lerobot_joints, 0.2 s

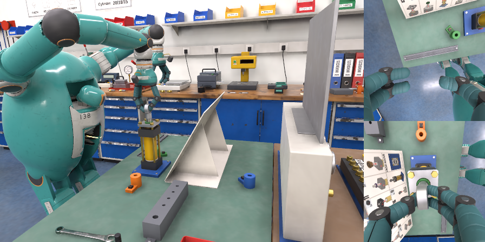R joints 116 39 -88 98 112 -80 -102, 402 3 252, 0 0 -100, -100 -2 0, 4, tips 0 -11 143, 12 10 146, -12 11 147. L joints 122 92 -94 126 -63 88 -49, 330 277 306, 0 0 -100, -25 -97 0, 41, tips 0 30 129, 12 -28 130, -12 -28 130. Torso joints 484. Base. Camera 850 -850 457, -33 91 -26, 94 33 -4
{"right_j1.pos": 116.4, "right_j2.pos": 39.2, "right_j3.pos": -87.5, "right_j4.pos": 97.8, "right_j5.pos": 112.2, "right_j6.pos": -80.1, "right_j7.pos": -101.8, "right_grip.pos": 3, "right_thumb_x.pos": 0.0, "right_thumb_y.pos": -11.0, "right_thumb_z.pos": 142.9, "right_index_x.pos": 11.5, "right_index_y.pos": 10.1, "right_index_z.pos": 146.0, "right_middle_x.pos": -11.5, "right_middle_y.pos": 10.8, "right_middle_z.pos": 146.7, "left_j1.pos": 121.9, "left_j2.pos": 92.3, "left_j3.pos": -94.1, "left_j4.pos": 125.6, "left_j5.pos": -63.3, "left_j6.pos": 88.3, "left_j7.pos": -49.2, "left_grip.pos": 32, "left_thumb_x.pos": 0.0, "left_thumb_y.pos": 29.6, "left_thumb_z.pos": 129.1, "left_index_x.pos": 11.5, "left_index_y.pos": -28.3, "left_index_z.pos": 130.5, "left_middle_x.pos": -11.5, "left_middle_y.pos": -28.4, "left_middle_z.pos": 130.3, "t1.pos": 484.1, "forward.pos": 0.0, "left.pos": 0.0, "turn_left.pos": 0.0}

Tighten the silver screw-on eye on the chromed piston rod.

{"right_j1.pos": 118.1, "right_j2.pos": 38.9, "right_j3.pos": -90.9, "right_j4.pos": 97.8, "right_j5.pos": 113.2, "right_j6.pos": -77.6, "right_j7.pos": -81.0, "right_grip.pos": 0, "right_thumb_x.pos": 0.0, "right_thumb_y.pos": 12.5, "right_thumb_z.pos": 129.3, "right_index_x.pos": 11.5, "right_index_y.pos": -13.0, "right_index_z.pos": 133.5, "right_middle_x.pos": -11.5, "right_middle_y.pos": -15.9, "right_middle_z.pos": 132.9, "left_j1.pos": 121.8, "left_j2.pos": 92.1, "left_j3.pos": -94.1, "left_j4.pos": 125.4, "left_j5.pos": -63.3, "left_j6.pos": 88.3, "left_j7.pos": -49.3, "left_grip.pos": 33, "left_thumb_x.pos": 0.0, "left_thumb_y.pos": 29.5, "left_thumb_z.pos": 129.1, "left_index_x.pos": 11.5, "left_index_y.pos": -28.4, "left_index_z.pos": 130.4, "left_middle_x.pos": -11.5, "left_middle_y.pos": -28.5, "left_middle_z.pos": 130.3, "t1.pos": 483.9, "forward.pos": 0.0, "left.pos": 0.0, "turn_left.pos": 0.0}
